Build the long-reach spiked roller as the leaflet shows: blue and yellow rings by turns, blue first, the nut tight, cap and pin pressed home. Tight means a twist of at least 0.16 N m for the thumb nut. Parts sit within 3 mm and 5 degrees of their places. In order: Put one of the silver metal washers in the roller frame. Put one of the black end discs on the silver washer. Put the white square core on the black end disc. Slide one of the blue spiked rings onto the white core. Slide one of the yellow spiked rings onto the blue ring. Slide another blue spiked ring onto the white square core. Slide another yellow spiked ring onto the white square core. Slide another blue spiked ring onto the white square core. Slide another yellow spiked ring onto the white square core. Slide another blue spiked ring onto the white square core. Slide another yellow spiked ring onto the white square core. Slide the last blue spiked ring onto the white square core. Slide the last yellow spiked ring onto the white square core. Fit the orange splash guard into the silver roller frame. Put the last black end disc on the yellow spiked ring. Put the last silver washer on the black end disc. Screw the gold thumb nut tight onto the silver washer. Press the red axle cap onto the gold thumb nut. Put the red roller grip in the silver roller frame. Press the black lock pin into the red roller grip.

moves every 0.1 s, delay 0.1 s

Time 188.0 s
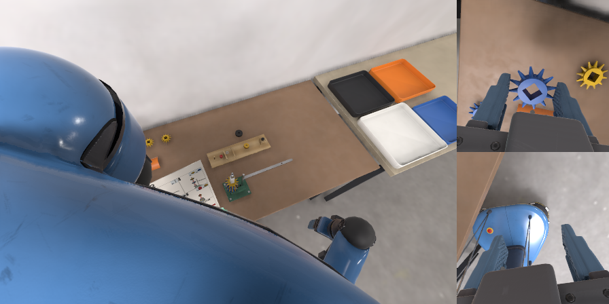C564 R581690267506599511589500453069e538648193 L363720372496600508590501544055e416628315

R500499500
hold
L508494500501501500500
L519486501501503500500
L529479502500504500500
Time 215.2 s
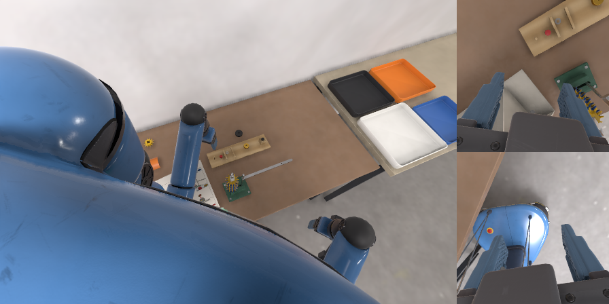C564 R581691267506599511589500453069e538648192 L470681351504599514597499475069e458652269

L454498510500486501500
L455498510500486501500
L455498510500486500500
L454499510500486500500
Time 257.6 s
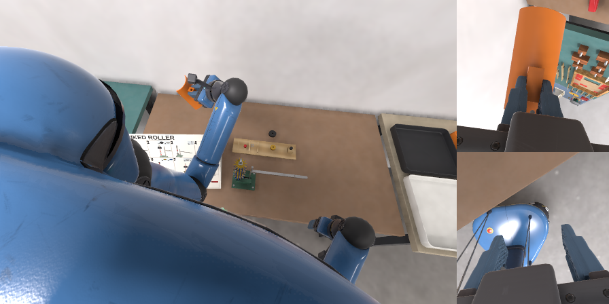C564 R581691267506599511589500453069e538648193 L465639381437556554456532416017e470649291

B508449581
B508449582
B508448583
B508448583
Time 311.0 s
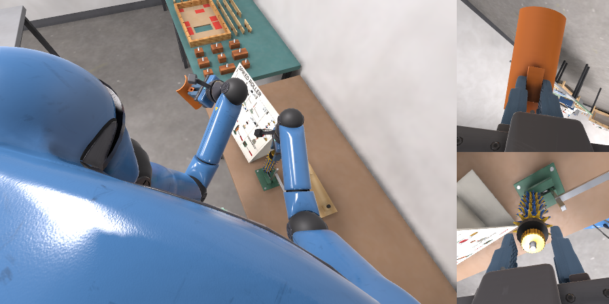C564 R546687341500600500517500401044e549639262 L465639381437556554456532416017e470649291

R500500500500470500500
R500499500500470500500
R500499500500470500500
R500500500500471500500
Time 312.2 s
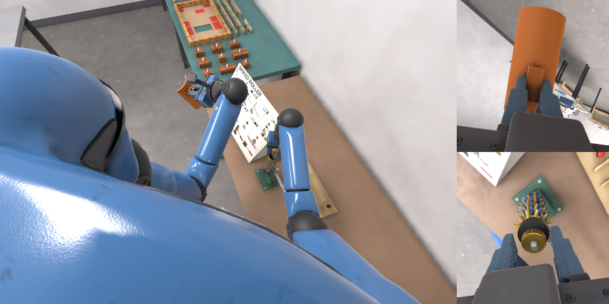C564 R546687341500600500600500499044e549639262 L465639381437556554456532416017e470649291

R501500500500470500500
R500499500500473500500
R500499500500485499500
hold
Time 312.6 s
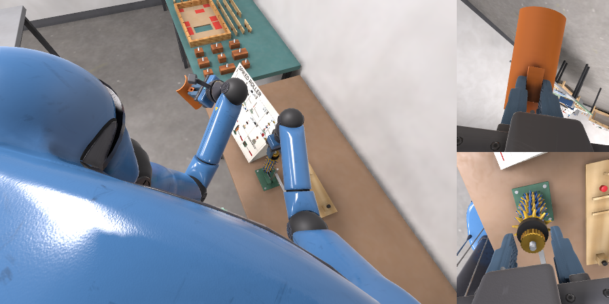C564 R547686341501600500594500535044e549639262 L465639381437556554456532416017e470649291

R499500500500499500500
hold
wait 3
R500500499500501500496
hold
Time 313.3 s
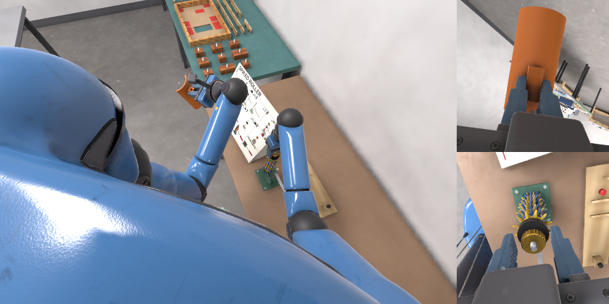C564 R546687341501600500593500536044e549639262 L465639381437556554456532416017e470649291

hold
R500499500
R500499500500500500496
hold
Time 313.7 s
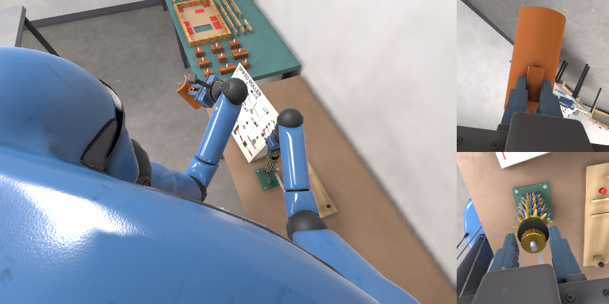C564 R546687341501600500594500535036e549639262 L465639381437556554456532416017e470649291

R500500500500500500496
hold
R500500500500500500496
hold
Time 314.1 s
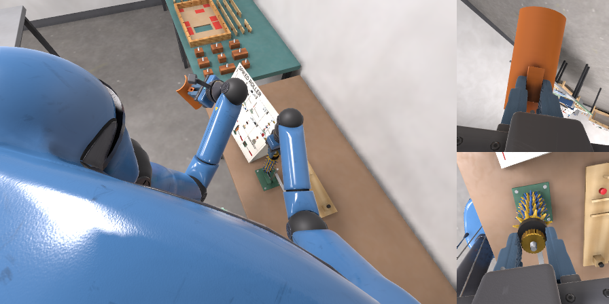C564 R546687341501600500594500535028e549639262 L465639381437556554456532416017e470649291

R500499499500500500496
hold
R500499499500500500496
hold
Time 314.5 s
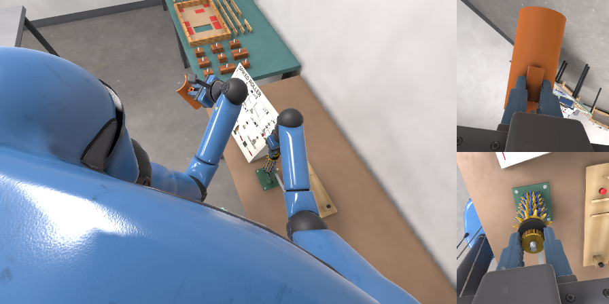C564 R546687341500600500594500535028e549639262 L465639381437556554456532416017e470649290

hold
hold
hold
hold
R500499500
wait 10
R500499500500501500500
R500499500500507500500
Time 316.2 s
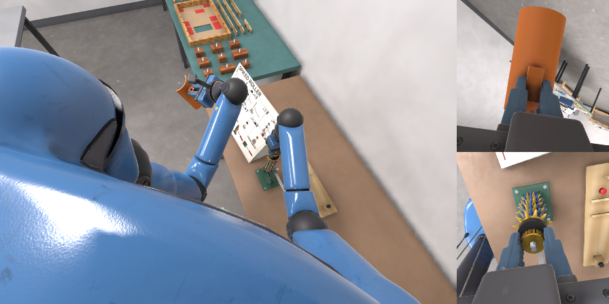C564 R546687341500600500594500535028e549639262 L465639381437556554456532416017e470649291

R500499500500512500500
R500499500500515500500
R500499500500515500500
R500499500500515500500
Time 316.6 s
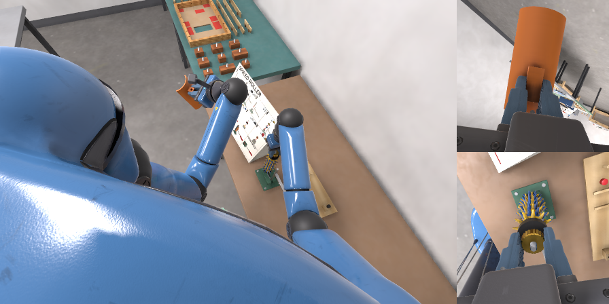C564 R546687341500600500599500517028e549639262 L465639381437556554456532416017e470649291

R500499500500515500500
R500499500500515500500
R500499500500515500500
R500499500500515500500
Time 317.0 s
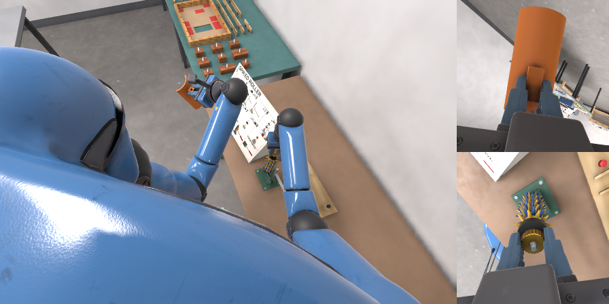C564 R546687341500600500600500494028e549639262 L465639381437556554456532416017e470649291

R500499500500515500500
R500499500500515500500
R500499500500515500500
R500499500500515500500
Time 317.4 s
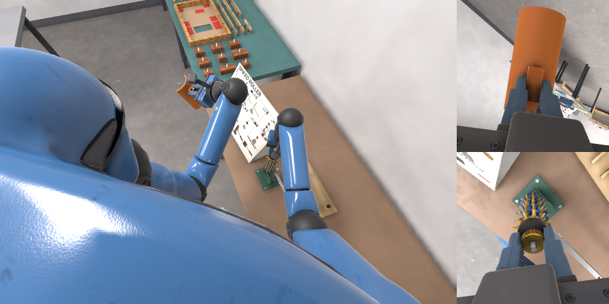C564 R546687341500600499596500471028e549639262 L465639381437556554456532416017e470649291

R500499500500515500500
R500499500500515500500
R500499500500515500500
R500499500501514500500
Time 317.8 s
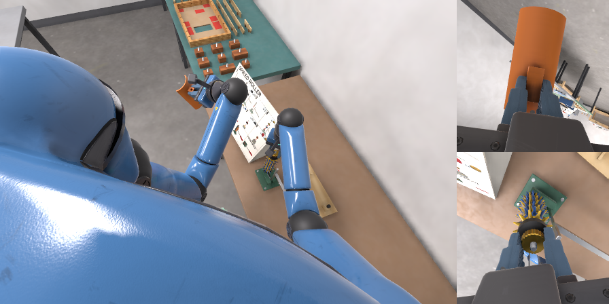C564 R546687341500600499586500450028e549639263 L465639381437556554456532416017e470649291

R500499500501513500500
R500499500500508500500
hold
hold
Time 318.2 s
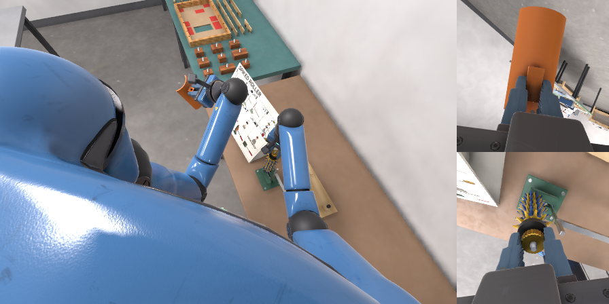C564 R546687341500600500578500437028e549639262 L465639381437556554456532416017e470649291

R500499500500503500500
R500499500500516500500
R500499499500528500500
R500500499500532500500
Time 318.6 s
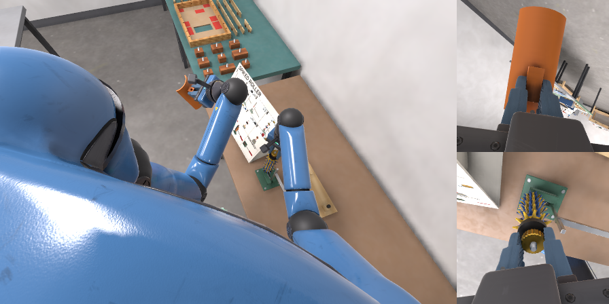C564 R546687341500600500566500425028e549639262 L465639381437556554456532416017e470649291

R500499499500533500500
R500499499500533500500
R500499499500533500500
R500500499500533500500
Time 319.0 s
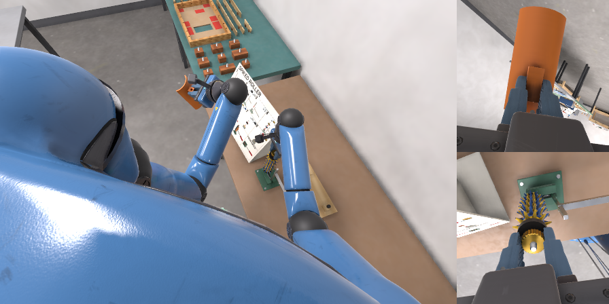C564 R546687341500600500521500402028e550639262 L465639381437556554456532416017e470649290

R500500499500533500500
R500499499500533500500
R500500499500533500500
R500499500500533500500
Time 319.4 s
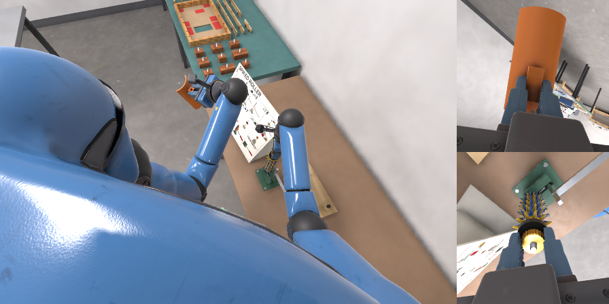C564 R546687341500600500470500404028e550639262 L465639381437556554456532416017e470649290

R500499500500533500500
R500499500500533500500
R500499500500533500500
R500499500500530500500
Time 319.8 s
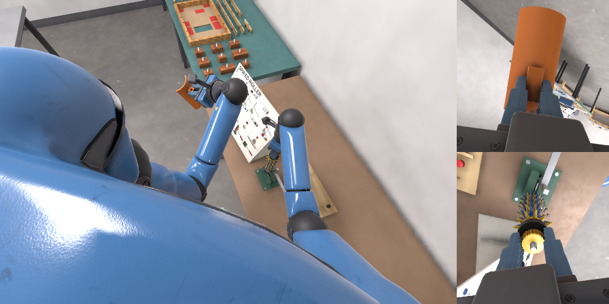C564 R546687341500600500427500431028e550639262 L465639381437556554456532416017e470649291

R500499500500517500500
R500499500500505500500
hold
hold
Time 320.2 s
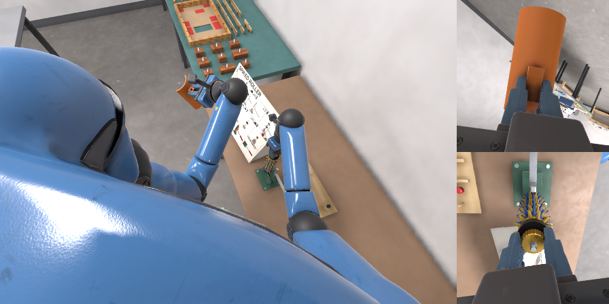C564 R546687341500600500414500449028e550639262 L465639381437556554456532416017e470649291

R500500500500500500516
hold
hold
hold
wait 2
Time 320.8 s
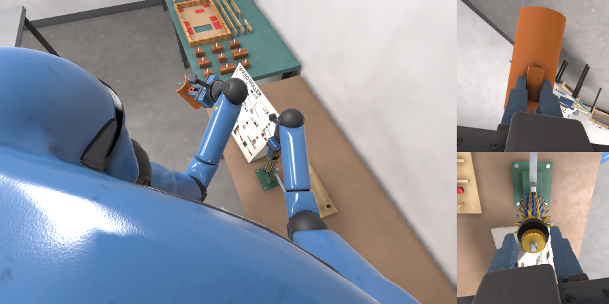C564 R546687341500600500414500449044e550639262 L465639381437556554456532416017e470649290

hold
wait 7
R500499499500497500500
R500499499500486500500
R500500500500475500500
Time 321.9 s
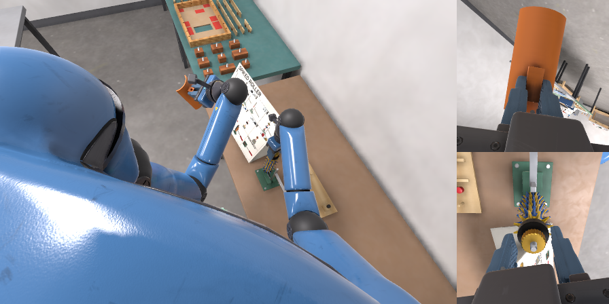C564 R546687341500600500417500444044e550639262 L465639381437556554456532416017e470649291

R500500500500471500500
R499499500500470500500
R499499500500470500500
R500500500500470500500
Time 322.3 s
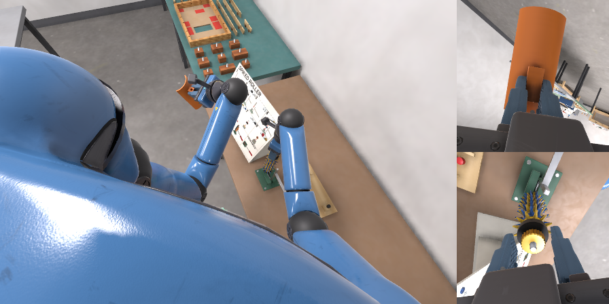C564 R546687341500600500449500414044e549639262 L465639381437556554456532416017e470649291

R500500500500470500500
R500500500500470500500
R500500500500470500500
R500500500500470500500
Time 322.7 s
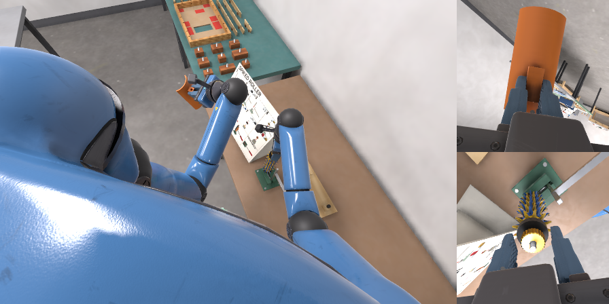C564 R546687341500600500494500400044e549639262 L465639381437556554456532416017e470649291

R500499500500470500500
R500499500500470500500
R500499499500470500500
R500500499500470500500
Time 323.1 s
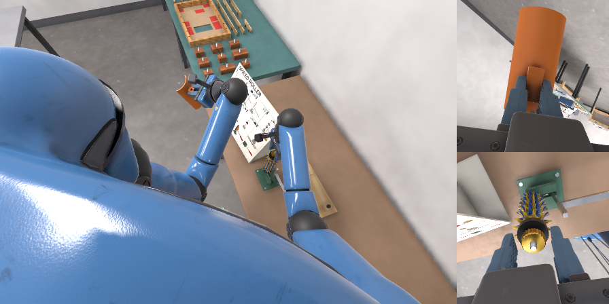C564 R546687341500600500539500408044e549639262 L465639381437556554456532416017e470649291

R500500500500471500500
R500500500500471500500
R501500500500470500500
R501500500500470500500
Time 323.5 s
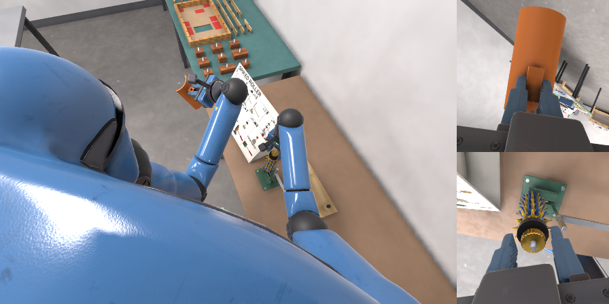C564 R546687341500600500576500435044e549639262 L465639381437556554456532416017e470649291

R500499500500470500500
R499499500500470500500
R499500500500470500500
R500500500500470500500
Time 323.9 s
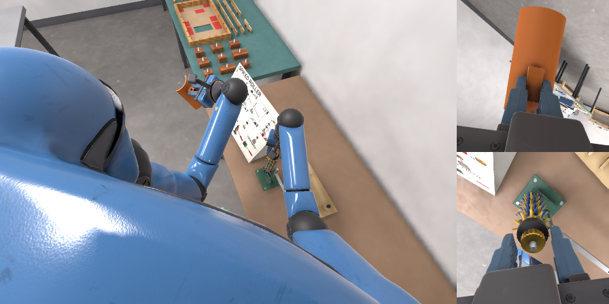C564 R546687341500600500597500476044e549639262 L465639381437556554456532416017e470649291

R500500499500470500500
R500499499500470500500
R500500500500470500500
R500500500500470500500
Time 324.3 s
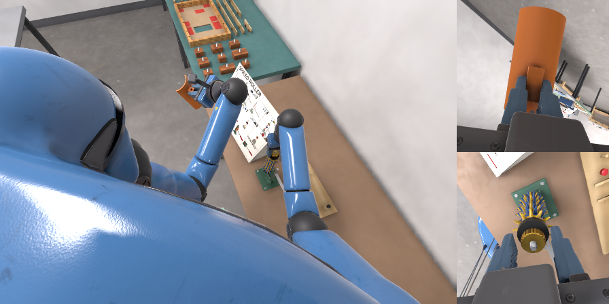C564 R546687341500600500597500523044e549639262 L465639381437556554456532416017e470649291

R500499500500473500500
R500499500500485500500
hold
hold
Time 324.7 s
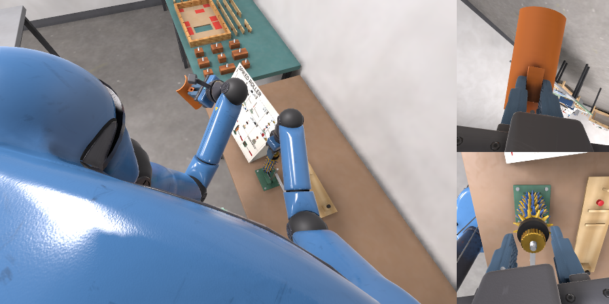C564 R546687341500600500586500551044e549639262 L465639381437556554456532416017e470649291

R500500500500500500500
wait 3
R500500499500500500496
hold
hold
R500499500
R500499500500500500496
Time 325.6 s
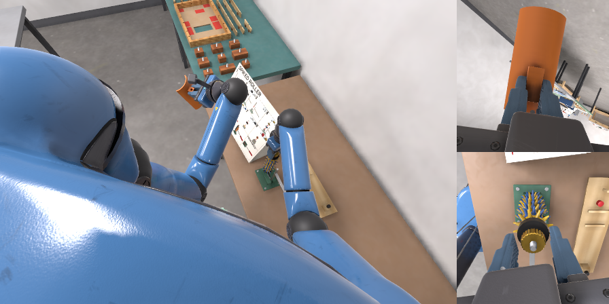C564 R546687341500600500586500551040e549639262 L465639381437556554456532416017e470649291

hold
R500500500500500500496
hold
R500500500500500500496
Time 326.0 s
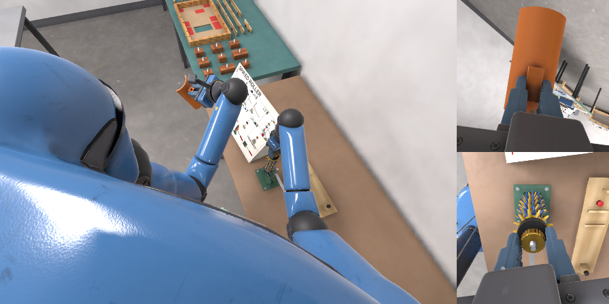C564 R546687341500600500586500551032e549639262 L465639381437556554456532416017e470649291

hold
R501499500500500500496
hold
hold
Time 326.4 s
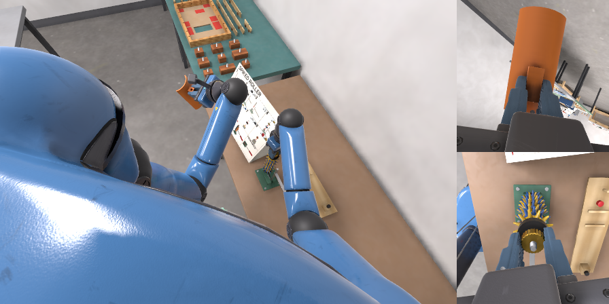C564 R547687341500600500586500551028e550639262 L465639381437556554456532416017e470649290

hold
hold
R500499500
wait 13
R500500500500504500500
R500500500500518500500
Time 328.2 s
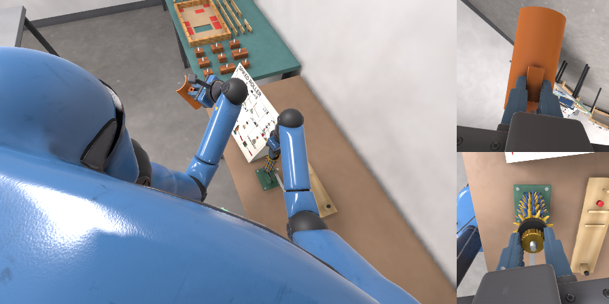C564 R546687341500600500587500549028e549639262 L465639381437556554456532416017e470649291

R500500500500532500500
R500500500500538500500
R500500500500539500500
R500500500500538500500
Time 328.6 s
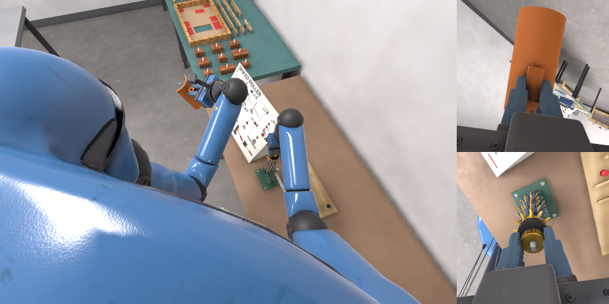C564 R546687341500600500600500497028e549639262 L465639381437556554456532416017e470649291

R500500500500538500500
R500500500500539500500
R500500500500539500500
R500500499500539500500
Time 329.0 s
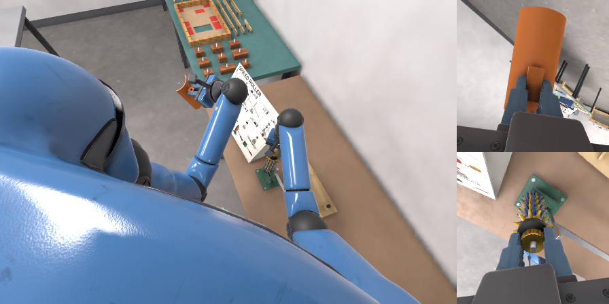C564 R546687341500600500581500442028e549639262 L465639381437556554456532416017e470649291

R500500499500539500500
R500500499500539500500
R500500500500538500500
R500500500500538500500
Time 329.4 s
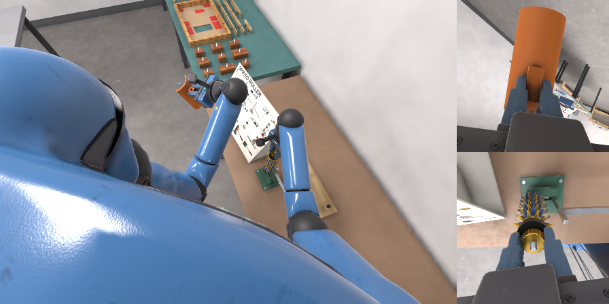C564 R546687341500600500534500406028e549639262 L465639381437556554456532416017e470649290

R500500500500539500500
R500500500500539500500
R500500499500538500500
R500500499500539500500
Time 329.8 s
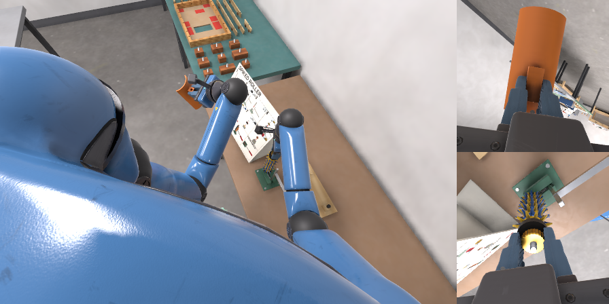C564 R546687341500600500476500403028e550639262 L465639381437556554456532416017e470649290

R500500500500539500500
R500500500500539500500
R500500500500539500500
R500499500500535500500
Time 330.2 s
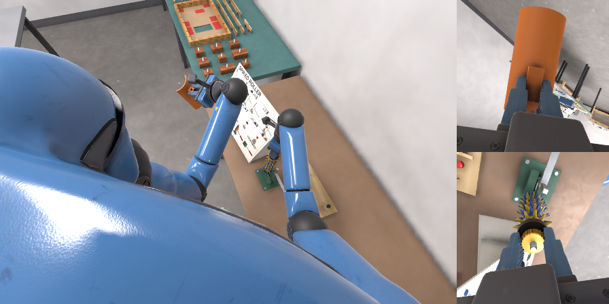C564 R546687341500600500425500434028e550639262 L465639381437556554456532416017e470649291

R500499500500520500500
R500499500500506500500
hold
hold
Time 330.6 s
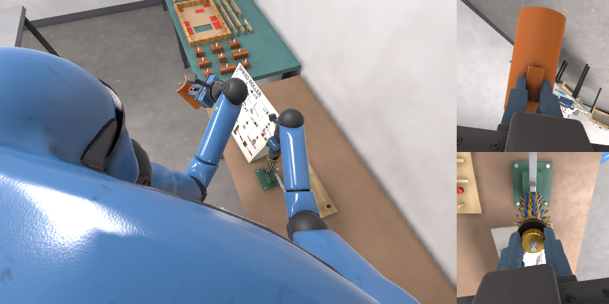C564 R546687341500600500414500449028e550639262 L465639381437556554456532416017e470649291

R500500500500500500516
hold
hold
hold
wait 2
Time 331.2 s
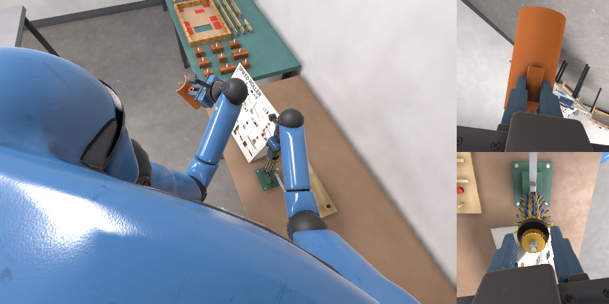C564 R546687341500600500414500449044e550639262 L465639381437556554456532416017e470649290

R500499499
hold
hold
hold
hold
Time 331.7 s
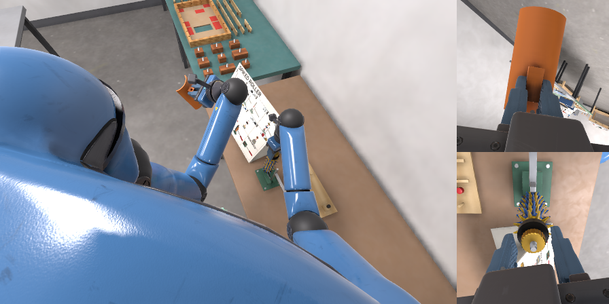C564 R546687341500600500414500449044e550639262 L465639381437556554456532416017e470649290

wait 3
R500500500500497500500
R500500500500486500500
R500499500500475500500
R500499500500471500500
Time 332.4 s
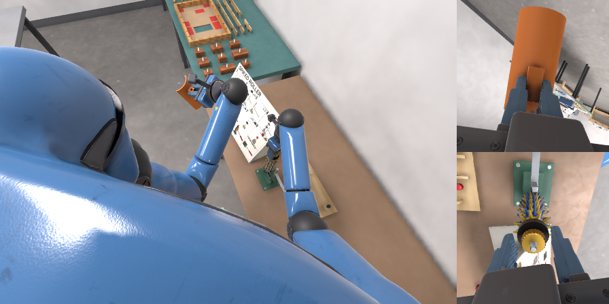C564 R546687341500600500423500437044e550639262 L465639381437556554456532416017e470649291

R499500500500470500500
R499500500500470500500
R500500500500470500500
R500500499500470500500
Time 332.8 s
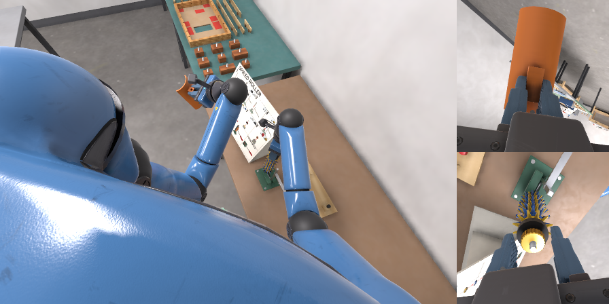C564 R546687341500600500459500409044e549639262 L465639381437556554456532416017e470649291

R500499499500470500500
R500499499500470500500
R501500500500470500500
R501500500500470500500
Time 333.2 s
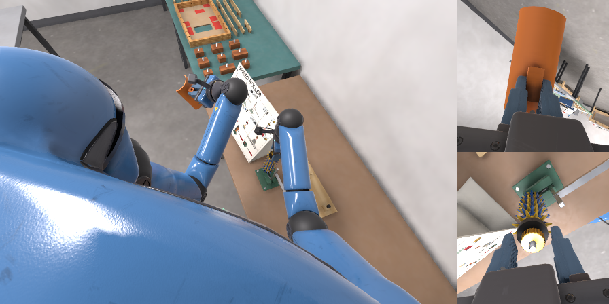C564 R546687341500600500505500400044e549639262 L465639381437556554456532416017e470649291

R500500500500470500500
R500500500500470500500
R500500500500471500500
R500499500500471500500
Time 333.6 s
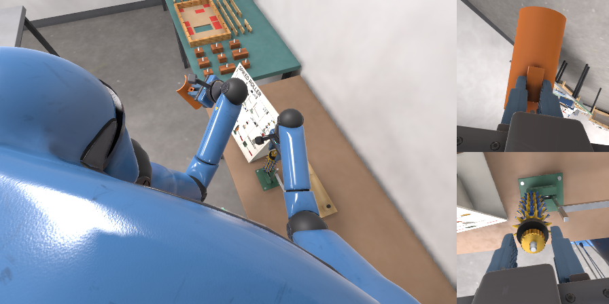C564 R546687341500600500549500413044e549639262 L465639381437556554456532416017e470649291

R500499500500470500500
R500499500500470500500
R500500499500470500500
R499500499500470500500
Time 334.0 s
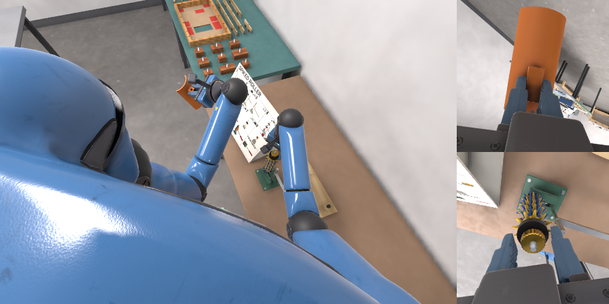C564 R546687341500600500583500444044e549639262 L465639381437556554456532416017e470649291

R499500500500470500500
R500500500500470500500
R500500500500470500500
R500499500500470500500
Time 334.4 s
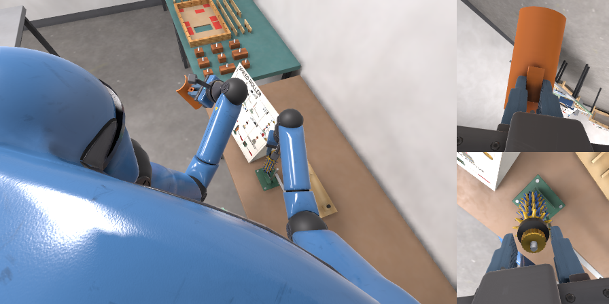C564 R546687341500600500599500488044e549639262 L465639381437556554456532416017e470649291

R500499499500470500500
R500500499500470500500
R500500500500470500500
R501499500500474500500
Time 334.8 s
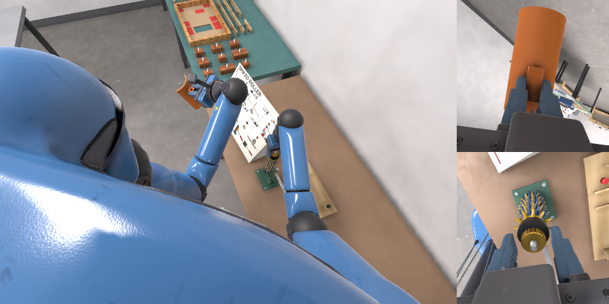C564 R546687341500600500594500534044e549639262 L465639381437556554456532416017e470649291

R501499500500485500500
R500500500500495500500
hold
hold
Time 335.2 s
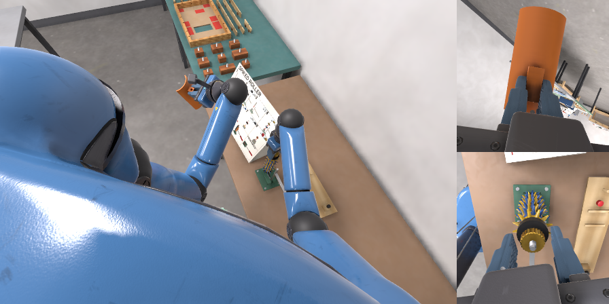C564 R547687341500600500586500551044e550639262 L465639381437556554456532416017e470649291

hold
hold
hold
R500500500500500500496
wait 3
R500499499500500500496
hold
